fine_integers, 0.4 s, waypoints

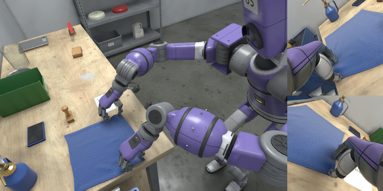R 643 -256 170, 2 1 -100, 100 -5 2, 36, tips 14 19 124, 21 71 125, 4 71 125, -12 71 122. L 653 -27 170, 2 0 -100, -100 6 -2, 35, tips 15 -21 124, 21 -70 126, 4 -71 125, -12 -71 122. Camera 715 290 767, -28 -67 -69, -88 47 -10
64322,-25637,16971,22723,21550,334,3646,1435,1917,12423,2087,7063,12543,408,7064,12517,-1240,7121,12177,65337,-2721,16983,-21477,22729,-189,3466,1476,-2084,12439,2089,-7025,12570,411,-7074,12519,-1233,-7091,12171

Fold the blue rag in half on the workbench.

65072,-25720,16678,22704,21537,121,2277,1543,2456,12426,2083,6231,12544,409,6229,12520,-1240,6279,12177,66022,-2729,16695,-21592,22622,-199,1931,1462,-2673,12445,2087,-5966,12584,411,-6241,12516,-1232,-6251,12172
